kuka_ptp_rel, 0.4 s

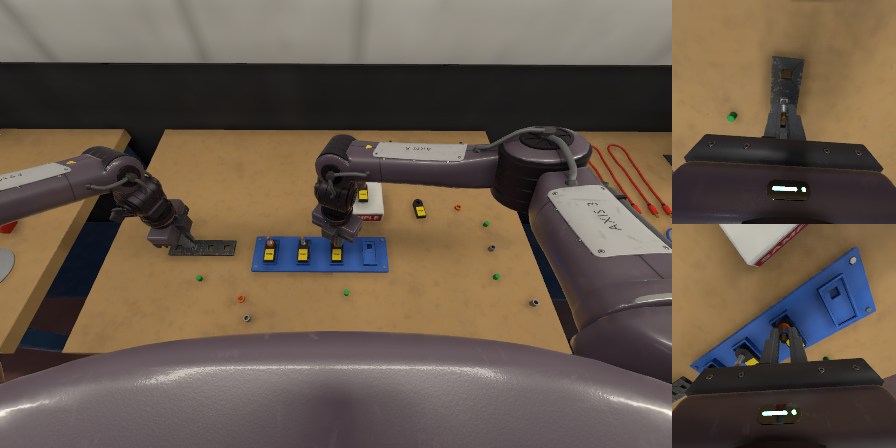R joints 76 11 -103 80 -73 -11 9, 449 0 62, 0 0 -100, -50 -87 0, 13. L joints 81 64 -112 87 -59 -3 23, 451 400 47, 0 0 -100, 100 0 0, 8. Torso joints 868. Base. Head 0 60. Camera 123 3 703, 50 0 -86, 0 -100 0

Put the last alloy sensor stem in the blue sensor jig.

R: PTP_REL {A1 0.05, A2 0.38, A3 0.03, A4 0.28, A5 0.24, A6 0.23, A7 47.78}
R: GRIP(0.2)
L: PTP_REL {A1 0.07, A2 0.07, A3 0.02, A4 0.11, A5 -0.08, A6 -0.02, A7 0.02}
L: GRIP(0.0)
